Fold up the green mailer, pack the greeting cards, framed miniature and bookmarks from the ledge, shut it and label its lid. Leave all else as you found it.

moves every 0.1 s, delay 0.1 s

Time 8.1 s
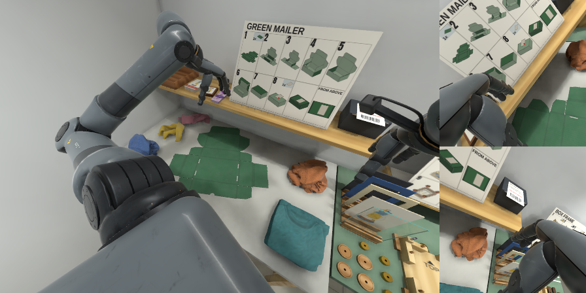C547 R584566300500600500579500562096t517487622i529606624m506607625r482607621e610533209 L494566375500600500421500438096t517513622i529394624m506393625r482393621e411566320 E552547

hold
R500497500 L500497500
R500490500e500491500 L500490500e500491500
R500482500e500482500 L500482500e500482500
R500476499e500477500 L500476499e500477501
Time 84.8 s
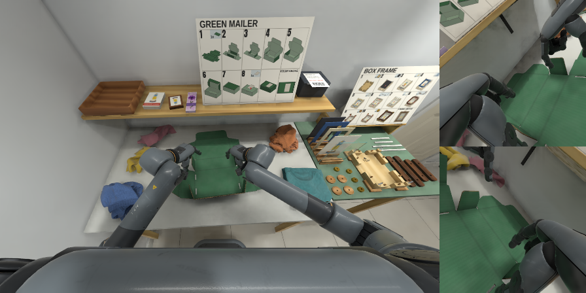C553 R521652342496600503443495582041t517507621i527586622m506544574r487541566e602602257 L470641336505600508464509407063t517508623i528402626m506456575r487460567e422619234 E500553

R531505498500481504500t500504491i500496491 L519530503495485503500
R531505498500481504500t500504493i500496493 L522539504497486502500
R531506498500481503500t500506494i499494494 L521544505499488501500e512503506
R533507499501481503500 L515548504500493500500e502501506
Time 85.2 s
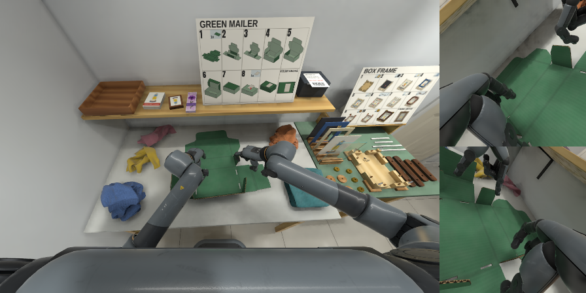C553 R533654341491600502422491562031t517514610i527579611m506544575r487541567e614587260 L478655338500600501485501401062t517508623i528404626m506456575r487460567e432622236 E500553

R534509499501482503500t500504499i500496499 L508549503501496500500e503500502
R537518499500486502500t500505500i499495500 L504536501
R538529497500490502500t500505500i499495500 L501521499
R533540495i500495500 L499515499
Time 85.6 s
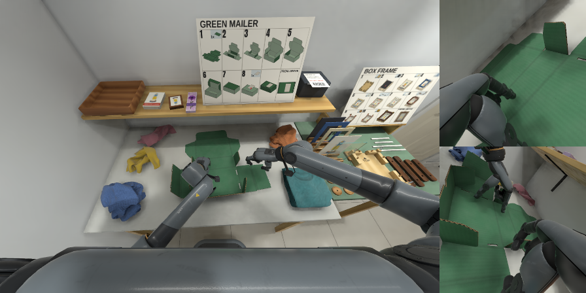C553 R549660340487599501410488543023t517519608i526573609m506544575r487541567e618579261 L482672339500600502491502400062t517508623i528404626m506456575r487460567e433622237 E500553

R524542495500498500500 L499513500
R513528497t500500499i500498499 L499509500i500495498
R504510500t501502499i500495498m500500498r500500498 L499509499i501493498
Rt500499500i500501500m500500501r500499500 Lt501498501i501492497
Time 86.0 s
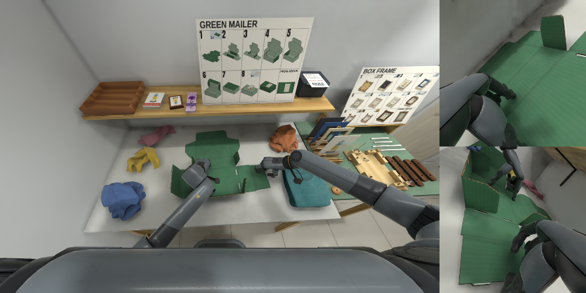C553 R557674339486599501409487540018t517522607i526569609m506544575r487541567e615585261 L482674340500600503491503400063t516510623i528405627m506456575r487460567e433622238 E500553

Rt500501500i500499500m500500501 Li501492497
Ri500503501m500500501r500500501 Lt501497501i501491496
L499509499i501491496
R500501502 Lt502497501i501491496
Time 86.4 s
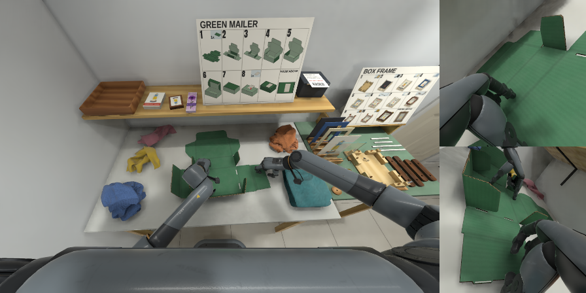C553 R557674339487599501409487540017t518523607i526569609m506544575r487540567e615585261 L482674340500600502491502400064t516509623i528402626m506456575r487460567e433622238 E500553

R500501503 Li501491495
Li501490495
R500500502 L499508499500500500500i501493495
Lt503496501i500500501
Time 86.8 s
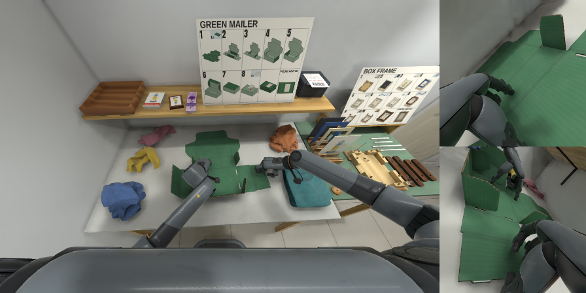C553 R557674339487599501409487540017t518523607i526570609m506544575r487540567e615585261 L482674340500600501490501400069t516510623i529393622m506456575r487460567e433622238 E500553

L498508498i499506504
R501503502 Lt503495502i499508504
R502508504500499499500 Lt504494502i499508503
R502511505500498498500 L498508499t503494502i500505502
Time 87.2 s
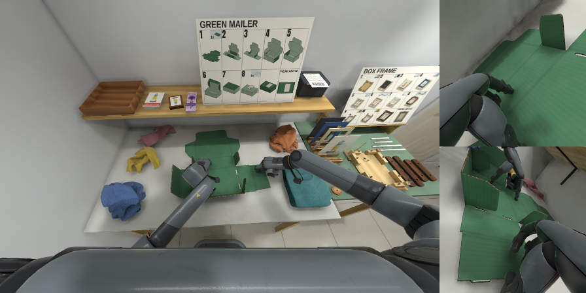C553 R557675340487599501409488540017t518523607i526570609m506544575r487540567e614586262 L482674340500600501490501400068t516510623i529395624m506456575r487460567e433622238 E500553

R500510503 Lt501491502i499508502m500500498r500500499
R497507500 Lt501487503i499512503m500500497r500500497
R492504499 Lt501478504i499519504m500500497
R492502499499500504500 Lt502476504i499519503m500500497r500500497
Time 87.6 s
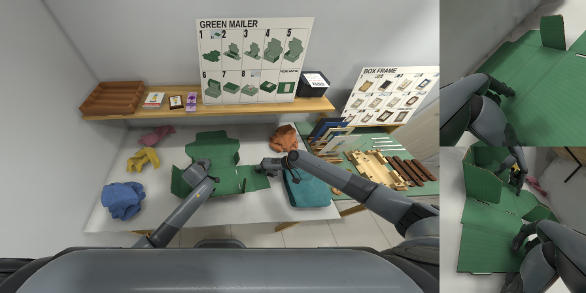C553 R557678341489599501408489538017t517523607i526570609m506544575r487540567e612588263 L482674340500600502490502400064t515509623i528402626m506456573r487460565e433622238 E500553

R494501500498500511500t500500501 Lt502483504i500510502m500500497r500500497
R496500501497500516500 Lt502490502i501500500m500500497r500500497
R497500501497500518500t502501500 Lt502495501i501494499m500500497r500500497
R497499501497500519500 Lt502497501i501493499m500500497r500500497
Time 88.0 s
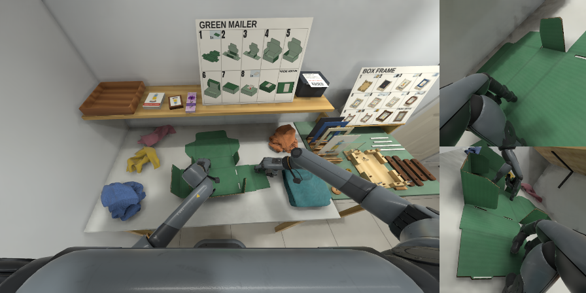C553 R556677341473596498411476538019t516522608i526570609m506544575r487540567e609592262 L482674340501600502490502400054t515504624i527411628m506456569r487460561e433622238 E500553

R497498500497500518500t503502500 Lt502498500i501493498m500500497r500499498
R497498500498500516500 Lt502500500i501492498
R497498500498500515500 Lt502501500i501492498m500500501r500499501
R496497500498500512500t503503499 Li501495499m500500503r500500502
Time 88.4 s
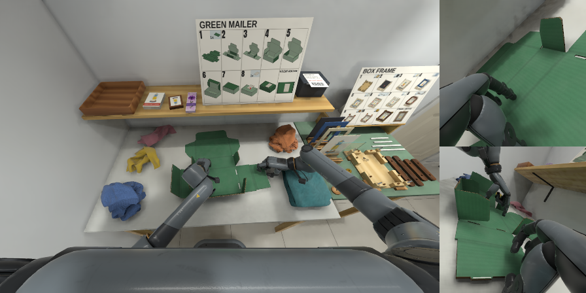C553 R556674341452588496418457539019t516521608i526570609m506544575r487540567e605597263 L482674340500600502490502400059t515505624i528404626m506456566r487459559e433622238 E500553

R495496499499500507500 Lt502500500r500500503
R494495500t503504499 Lt502500500i501496499m500500503r500501503
R494493501e504497499 Lt502500500m500500503r500500503
R493492501e505496498 Lr500500502
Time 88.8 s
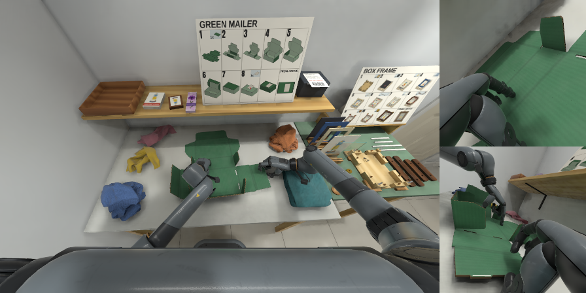C553 R556672340445584495422452540019t518521608i526570609m506544575r487540567e605597263 L481674340500600501490501400062t514507623i528401626m506456570r487459562e433622238 E500553

R493492500e504496497 Lm500500502r500500502
R492492500500501500500t501505500 L498509498
R491492499500501498500 Lm500500501
R489491499500500496500 Lm500500501r500500501
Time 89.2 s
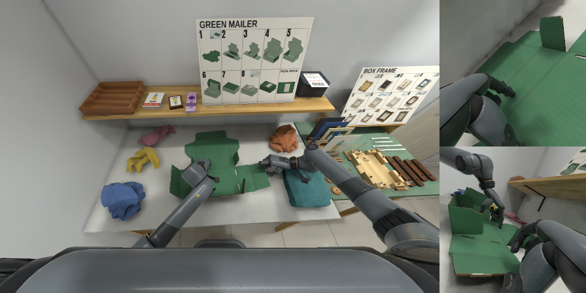C553 R554668340446584495422452540019t518522607i526570609m506544575r487540567e607595261 L481674340500600501490501400063t514507623i528400625m506456572r487459564e433622238 E500553

R487490499500500495500 Lt503500500
R484490499500500494500t502505500 Lm500500501
R481490498501500493500
R480490497501500495500t501505500
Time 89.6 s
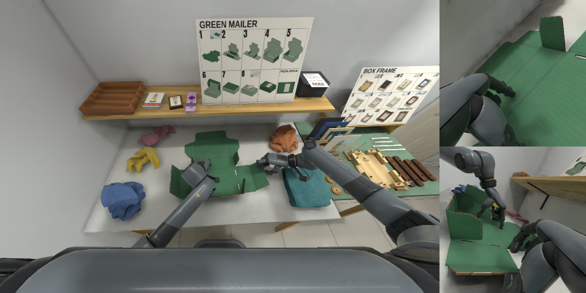C553 R550664340454589495418459539017t518523607i526570609m506544575r487540567e611591260 L481674340500600501490501400063t514507623i528400625m506456573r487459565e433622238 E500553

R480492497
R483495499t500502500
R484500499t501502499
R488498500499504498500t501500499i500502500e504494502
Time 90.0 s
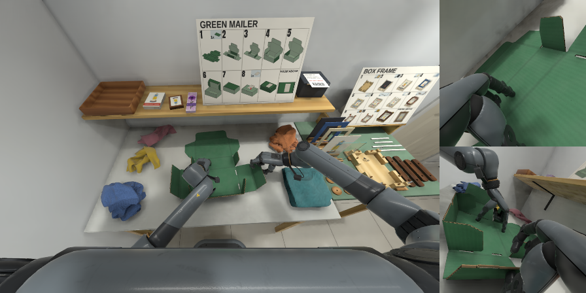C553 R544661339457590496416462539017t517523608i526570609m506544575r487540567e612590259 L482674340500600501490501400063t514507623i528400625m506456573r487459565e433622238 E500553

R496490502496510495500
R500486500496515493500t502500500i500502500m500499499
R500489495496517493500t503499499m500499499
R499493492497516494500i500501500
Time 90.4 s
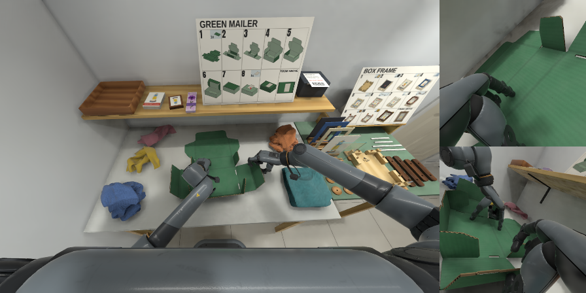C553 R543657338464593499420470553020t516522608i526572609m506544575r487540567e619579258 L482674340500600501490501401064t514508623i528400625m506456573r487459565e433622238 E500553

R497495491498513496500t503499499
R496497491499511498500
R493498490499511498500t503499499
R491498487498514497500t504500499m500499499
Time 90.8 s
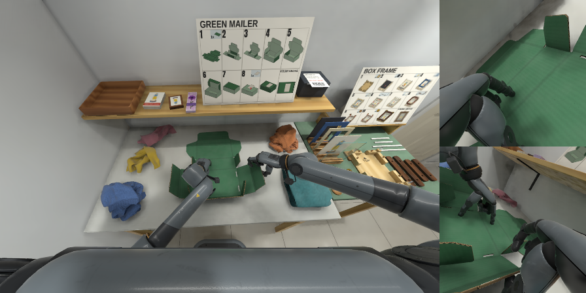C553 R542656335470595502430477567022t516520608i526573609m506544575r487540567e621574255 L482674340500600502489502401066t513510622i528400625m506456573r487459565e433622238 E500553

R492497485498517496500t505500499i500501500
R495498486498519495500
R496498488498520494500
R495498489498520494500t507501499
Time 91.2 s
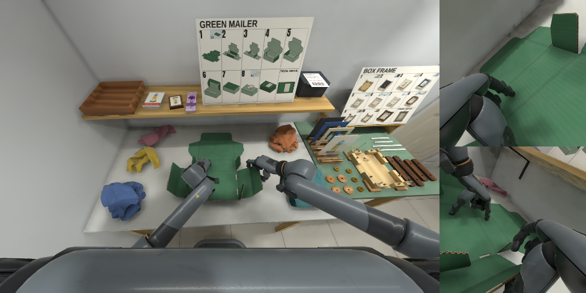C553 R540654329478597506445483582024t514518608i526574609m506544575r487540567e615591237 L482674340500600502489502401068t512512621i529399625m506456573r487459565e433622238 E500553

R495498489498519495500t508501499
R494498488497519495500
R494498488497520495500t509501498i500501500
R494497488498520495500t510502498m500498499
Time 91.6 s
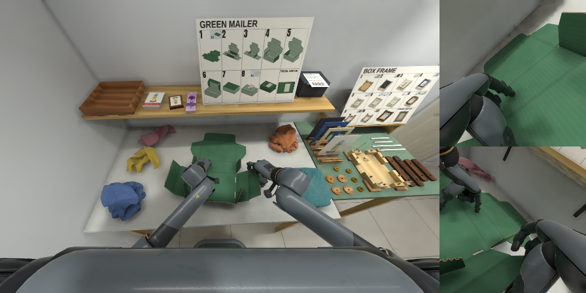C553 R538653324488599507467489594025t514517608i526574609m506544575r487540567e603603224 L482674340500600502489502401068t512512621i529399625m506456573r487459565e433622238 E500553

R493497487498519495500
R493497487497520495500t511502497
R494499489497518496500
R497499495498510497500t503501499m500500501
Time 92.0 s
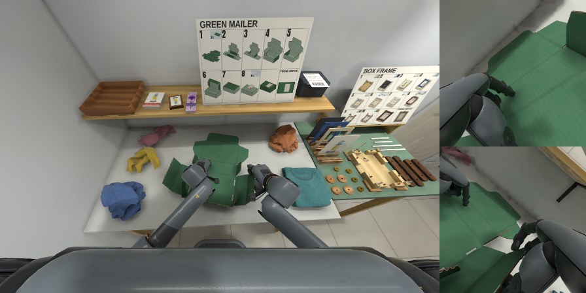C553 R536651318497600507492493599023t523519606i527575609m506542574r487540567e591610217 L482674340500600502489502401068t512512621i529399625m506456573r487459565e433622238 E500553

R499501499t502499500m500501501
Rt501499500
Rt500499501
Rt499498501
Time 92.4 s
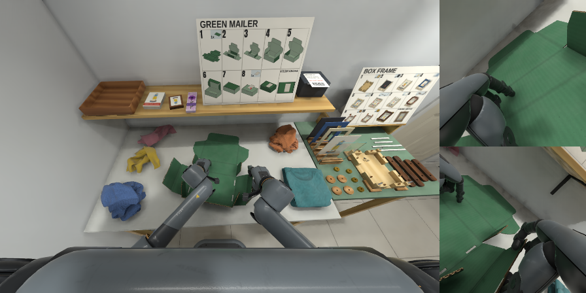C553 R536651317500600507497493600024t523519606i527576609m506543575r487540567e589611217 L482674340500600502489502401069t512512621i529399625m506456573r487459565e433622238 E500553

R499497498499503500500t498498501i500498499
R495486492499508500500t498498501e492503495
R490479486500512500500t498499500i500498499
R485486480500516500500t498500500
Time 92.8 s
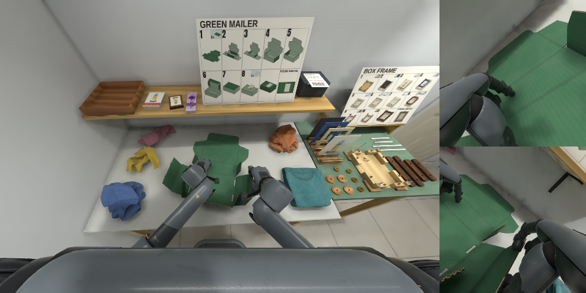C553 R535648314500600506504494600026t519517608i527575609m506543575r487540567e586612215 L482674340500600502489502401069t512512621i529399625m506456573r487459565e433622238 E500553

R480497476500519500500
R479504475499519499500i500500501
R480511476499519499500i500501501
R481525477500518500500e476501486
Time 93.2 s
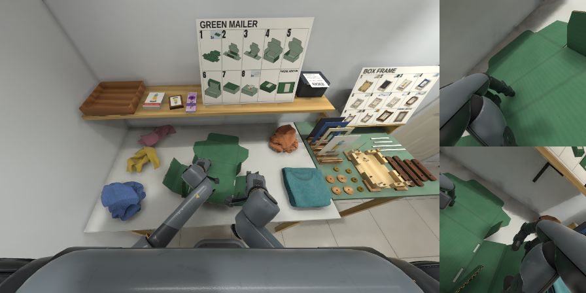C553 R527646304502600506530494595025t518517607i526574609m506543575r487540567e572614207 L482674340500600502489502401069t512512621i529399625m506456573r487459565e433622238 E500553

R483533480500515500500
R490522490
R497507498499502500500
hold
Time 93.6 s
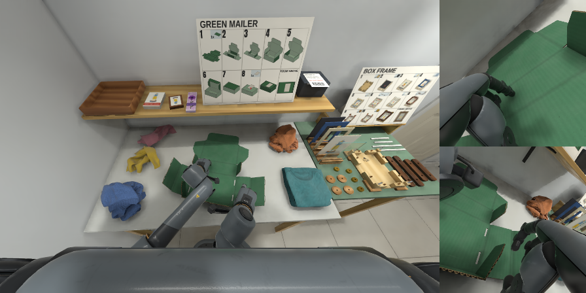C553 R521655297503600506546493588025t518517607i526575609m506543575r487540567e567614205 L482674340500600502489502401068t512512621i529399625m506456573r487459565e433622238 E500553

hold
hold
R500512501
R499524501
R499529501
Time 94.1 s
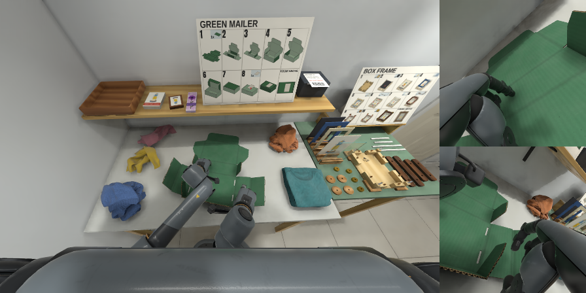C553 R521659297503600505546494589025t518517607i526575609m506543575r487540567e567614205 L482674340500600502489502401069t512512621i529399625m506456573r487459565e433622238 E500553

R498527501
R492518503500496500500
R484506505500493500500
R481499507500492500500
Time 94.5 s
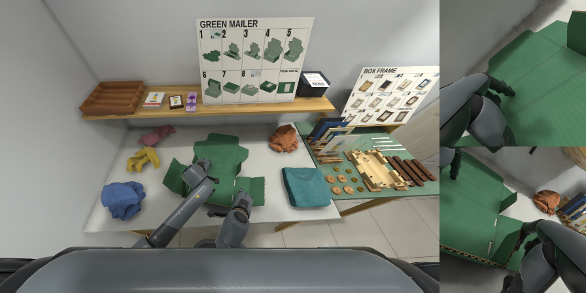C553 R519668297503600505543494590025t518517607i527575609m506543575r487540567e567615207 L482674340500600502489502401069t512512621i529399625m506456573r487459565e433622238 E500553

R482498508500492501500t500502500i500498500
R484498511499489501500t500503500i500497499r500500499e504505514
R487498513499486500500t500507499i499493498m500500498r500500497
R490499511499486500500t501513497i499488495m500500497
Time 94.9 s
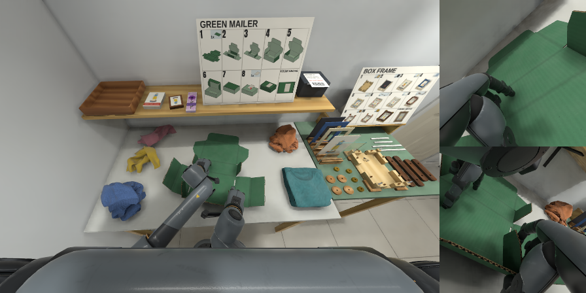C553 R511667301502600505529495596023t517519607i526572609m506543575r487540566e568617213 L482674340500600502489502401068t512512621i529399625m506456573r487459565e433622238 E500553

R492500506500488501500t501511498i499491497m500500497r500500497
R493500504500489501500t501508498m500500497r500500497
R493500504500490500500t502508498i500497500m500500497r500500497
R492500504500489500500t502510497i500495499m500500497r500500497
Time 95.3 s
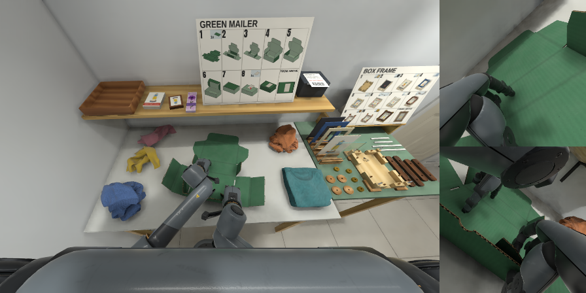C553 R508667303500600505512495599010t517526607i525562605m506544571r487540562e571618216 L481674340500600502490502401068t512512621i529399625m506456573r487459565e433622238 E500553

R493501502500487500500t502508497i500497499m500500497r500500497
R494501501499487500500t502510496i500496498m500500497
R494500501499488500500t502511495i500496498m500500497r500501497
R496500502500493500500t502514495i499490497m500500497
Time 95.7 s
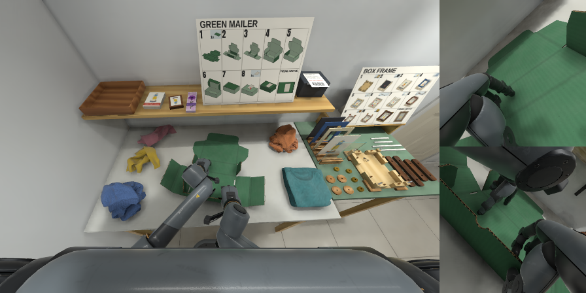C553 R505667303500600504493496600005t517530606i525558604m506545568r487540559e576617219 L481674340500600502490502401068t512512621i529398625m506456573r487459565e433622238 E500553

R497500502500497501500t502515495i499492499m500500497r500501498
Rt501510496i500495500m500500497r500501499
Rt501509497i500498500m500500497r500501499
R498502502t500505498i500501501r500501499
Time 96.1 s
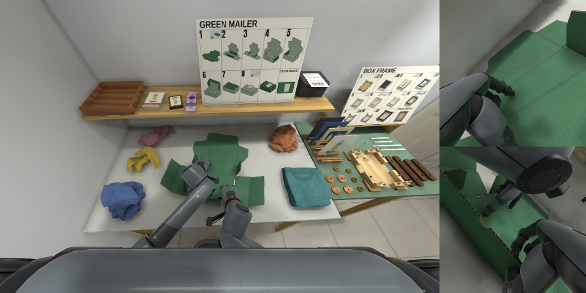C553 R505667303499600505489495599005t518530608i525557606m506545564r487542556e577617219 L481674340500600502490502401068t512512621i529398625m506456573r487459565e433622238 E500553

R500503506500497499500t500504498i500502501r500501500 L498508501500496500500e501500500
R504502511500494499500t500502499i500502501m500500501r500500501 L497508503500493500500e502500502
R507501514500492500500i500502501m500500503r500499503 L497508504500491500500e502500504
R509501514500492500500t501500500m500499504r500499503 L498508504500491500500e502500504
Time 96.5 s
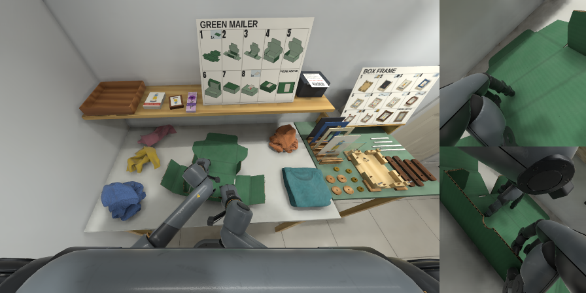C553 R506667305499600505483495598006t517530607i525559607m506545563r486543557e581616222 L481674341500600502495502400068t513512622i529398625m506456573r487459565e433622240 E500553

R509501514500492500500i500501501m500499505r500499504 L498508504500491500500e501500504
R509501514499493500500i500501501m500499505r500499503 L498508503500491500500e502500504
R509501514499493500500r500499503 L498508504500492500500e502500505
R509502514500495500500t499502499m500500502 L498508504500492501500e501500505
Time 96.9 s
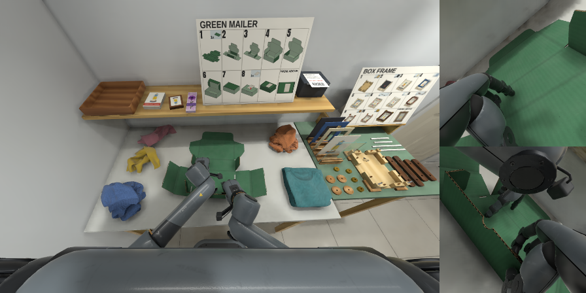C553 R510667310499600504472496596007t518528608i525561608m506544568r487541561e586615228 L481674343500600502507502400068t512511622i529398625m506456573r487459565e434622243 E500553

R509502511500503500500t499502499i500501500m500500502r500500502 L498508502500494501500
R508501507500511500500t499500499i500503500m500500505r500500503
R507501505501516500500t499497500i500506500m500500506r500499504
R506500504501517500500t499499500i500503501m500499504
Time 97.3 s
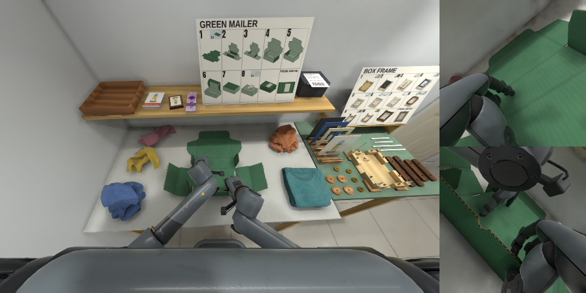C553 R513667313498600505479495598009t518528608i525563609m506544572r487541564e583616225 L481674344500600502512502401068t514511622i529397625m506456573r487459565e434622243 E500553

R508500503500516500500t499494501i501506501m500500503r500500502e487504492
R510500503500514500500t499496500i500503500
R510500502501513500500t499491500i501507500m500501501
R509500501501513500500t499497499i500502500
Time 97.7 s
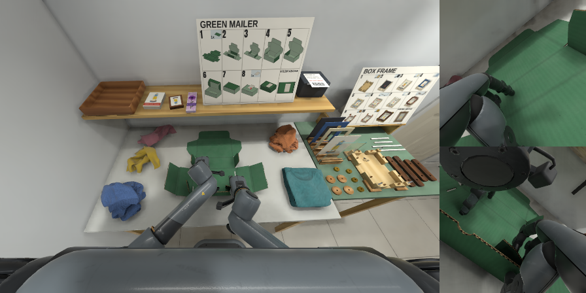C553 R517667314499600506502494600018t517522609i526569609m506544576r487540567e578617222 L481674344500600501512501401068t514511622i529397624m506456573r487459565e434622243 E500553

R513499497502514499500t500494499i501504500
R516497494503513499500t500499499m500500499 L498508499
R516492494502511499500
R515485497501507500500i500502500
